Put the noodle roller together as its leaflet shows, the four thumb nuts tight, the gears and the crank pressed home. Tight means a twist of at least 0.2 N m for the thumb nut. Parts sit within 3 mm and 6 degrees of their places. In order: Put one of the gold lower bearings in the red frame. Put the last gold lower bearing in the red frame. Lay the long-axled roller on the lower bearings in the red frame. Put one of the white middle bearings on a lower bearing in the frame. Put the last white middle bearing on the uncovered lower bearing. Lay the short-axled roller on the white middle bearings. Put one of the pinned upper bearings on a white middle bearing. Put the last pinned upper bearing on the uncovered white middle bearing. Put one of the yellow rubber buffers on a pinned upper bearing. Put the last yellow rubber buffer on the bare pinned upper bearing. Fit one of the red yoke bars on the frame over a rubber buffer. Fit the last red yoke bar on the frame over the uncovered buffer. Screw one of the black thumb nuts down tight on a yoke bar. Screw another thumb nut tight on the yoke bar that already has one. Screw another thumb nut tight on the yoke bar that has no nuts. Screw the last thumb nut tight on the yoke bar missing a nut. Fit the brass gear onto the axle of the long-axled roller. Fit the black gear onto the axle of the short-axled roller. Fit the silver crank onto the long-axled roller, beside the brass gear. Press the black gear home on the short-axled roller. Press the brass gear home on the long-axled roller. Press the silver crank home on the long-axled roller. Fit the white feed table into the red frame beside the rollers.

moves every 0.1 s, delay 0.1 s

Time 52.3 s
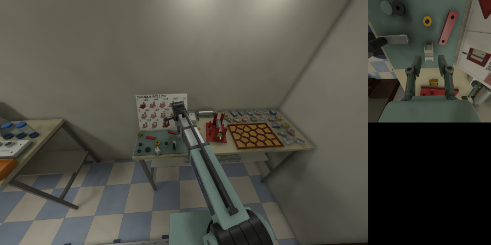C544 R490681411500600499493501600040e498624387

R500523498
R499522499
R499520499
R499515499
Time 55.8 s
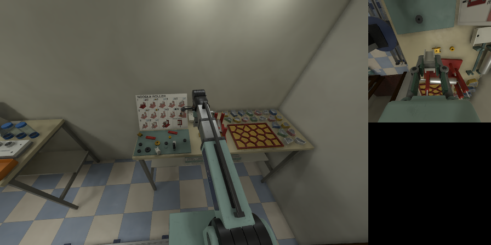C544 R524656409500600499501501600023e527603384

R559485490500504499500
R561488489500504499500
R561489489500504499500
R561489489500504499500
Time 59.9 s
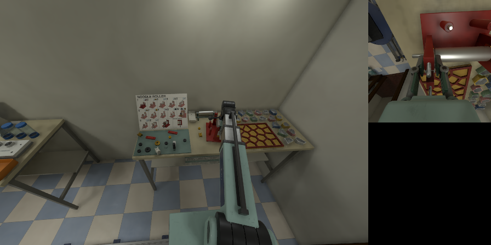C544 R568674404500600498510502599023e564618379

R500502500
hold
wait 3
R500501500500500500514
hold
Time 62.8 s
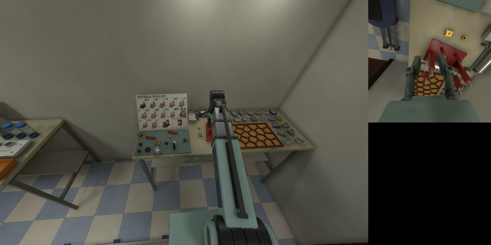C544 R544653397501600499464502593043e544601373

R456508489500475500500
R456508490500475500500
R457507491500475500500
R456506491500475501500
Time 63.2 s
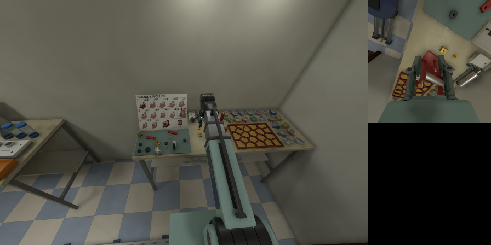C544 R529655393501600499438502578039e530604368

R456505490499475501500
R456505489499475501500
R456506489500475500500
R455506489500474500500
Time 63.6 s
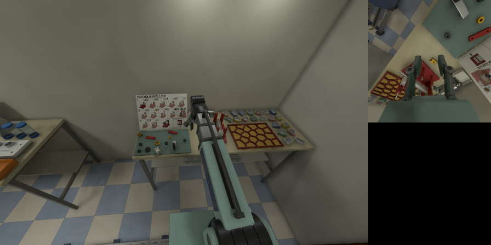C544 R517657391501600499421502561039e521605367

R455506489500475500500
R455506490500475501500
R455506490500475501500
R455506490500475501500
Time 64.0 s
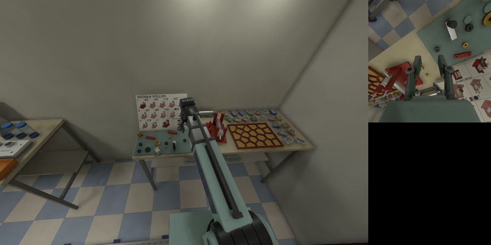C544 R503659387502600499407502537039e510606364

R455506490500475500500
R456506489500475500500
R457506489500475500500
R458506489500475501500
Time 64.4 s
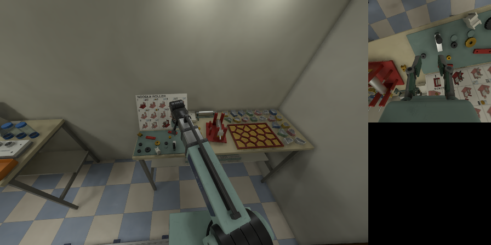C544 R487661383502600500400502508039e495608360

R457506489500475501500
R456507489500475501500
R456511489500474500500
R458516488500475500500
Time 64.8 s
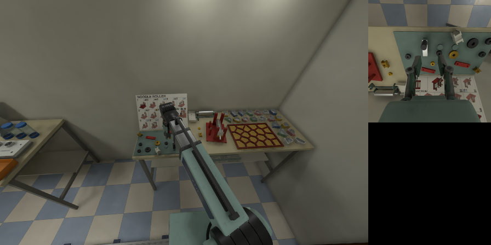C544 R474663380501600501402502481039e484610358

R460520487499475500500
R462522486499475500500
R464524486500476501500
R467525487500479501500
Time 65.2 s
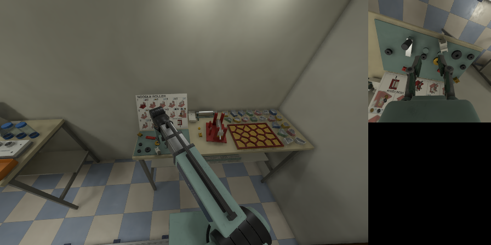C544 R463668376502600500409502458039e476614356

R474524490500485501500
R482523494
R490518496
R494514498
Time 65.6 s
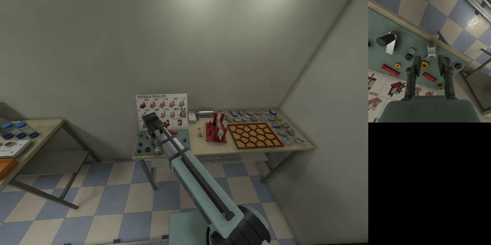C544 R454676373501600501419501441039e469620353

hold
hold
R500502500
R500501500
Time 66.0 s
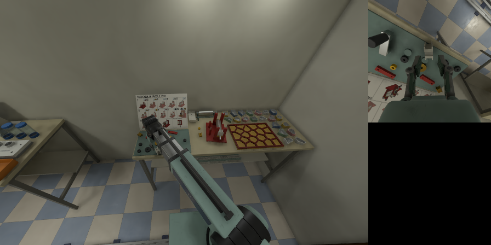C544 R452679372501600501420501441039e468623353

hold
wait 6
R501504500
R501508501
R502515502
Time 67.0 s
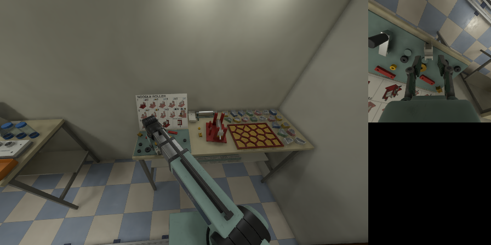C544 R452680372501600501419501441039e468623353

R502520503
R502524502
R501524502
R500520501
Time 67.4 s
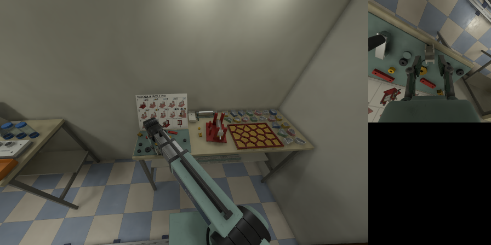C544 R453686373501600501419501441039e468629353

R500515500
R500509500
hold
hold
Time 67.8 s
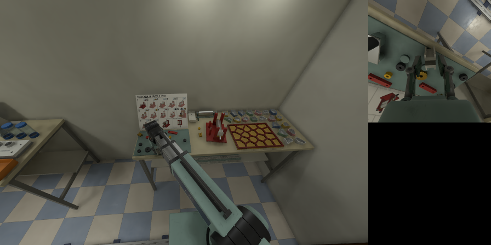C544 R453690373501600501419501441039e468632353

hold
hold
R500500500500500500474
hold
hold
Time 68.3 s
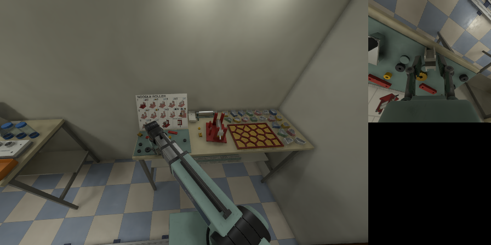C544 R453691373501600501419501441032e468633353

hold
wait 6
R500494500
R500486500
R500475500
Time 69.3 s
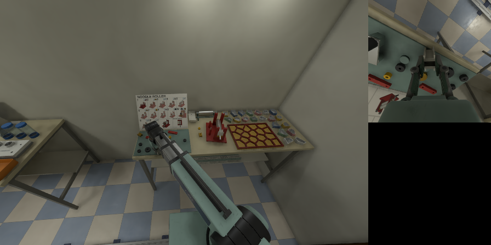C544 R453691373501600501419501441023e468633353

R500466500
R503457502500499500500
R509452504500498500500
R522455512500495500500
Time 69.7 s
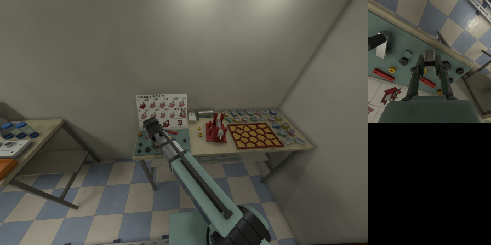C544 R453682373501600501420501441023e469625353

R534462519500492500500
R544469525500489499500
R549473529500488499500
R549473530500488499500
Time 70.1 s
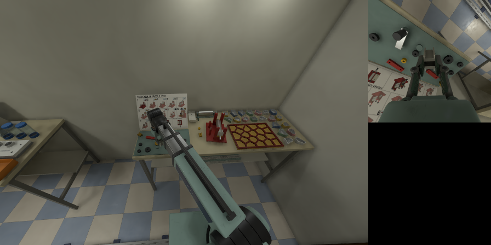C544 R463668379501600501425501434023e479612359

R549472531500488500500
R548474532500488500500
R549477532500488499500
R550482533501488499500
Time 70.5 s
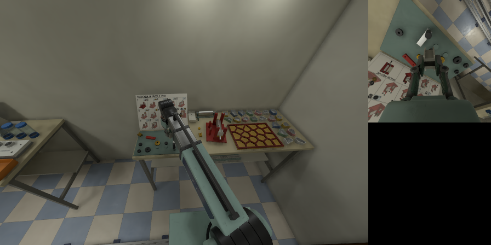C544 R477660387500600501433501426023e488607366

R552485534501488499500
R553487535500489500500
R554488535500489500500
R554489535500489500500
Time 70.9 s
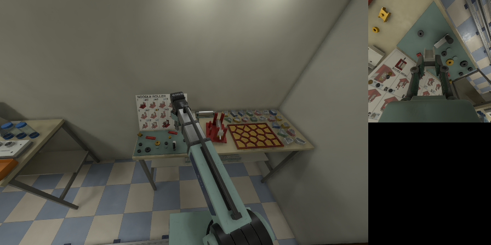C544 R493655398501600501443501418023e501602375

R555489534501488499500
R554489534501488499500
R553489534500488499500
R552490534500489499500
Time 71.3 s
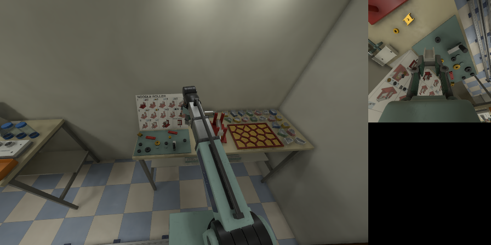C544 R509651409500600501454501411023e515599385

R552490534500489500500
R553491534500489500500
R553491534500489500500
R555493533500489499500
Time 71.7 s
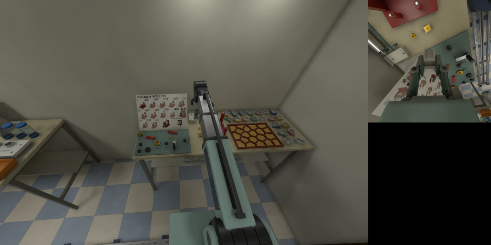C544 R526648420500600501465501406023e528596396

R556495532501489499500
R557496530501490499500
R558497528501490500500
R557498527500491500500
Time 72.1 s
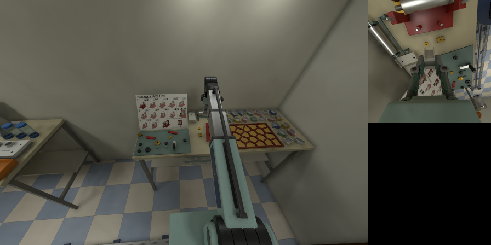C544 R543646430500600501477501403023e543594406

R557498527500491500500
R558500527500492499500
R556503525500493499500
R546509518
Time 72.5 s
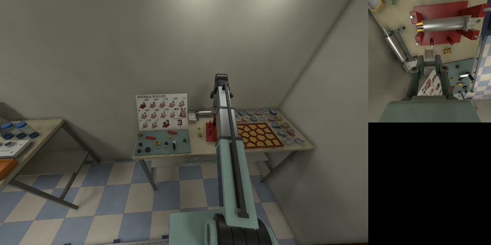C544 R561646438500600501486501401023e558594414

R532515511
R517518505
R507518502
R503515501
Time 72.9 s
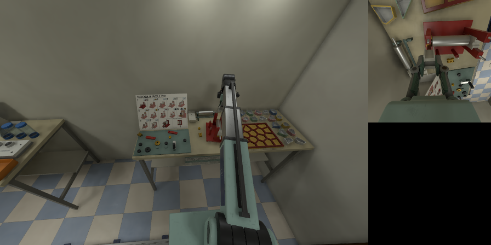C544 R573650443500600501490501401023e569598419

R501511500
R501507500
hold
hold
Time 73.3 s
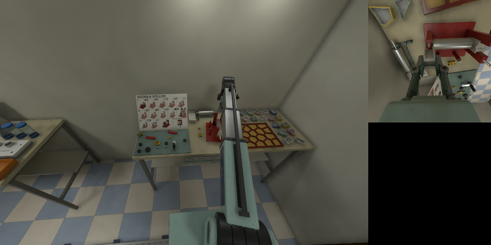C544 R573653443501600501490501401023e569600419

R500500500
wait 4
R499500500
hold
R499501501
R499501501
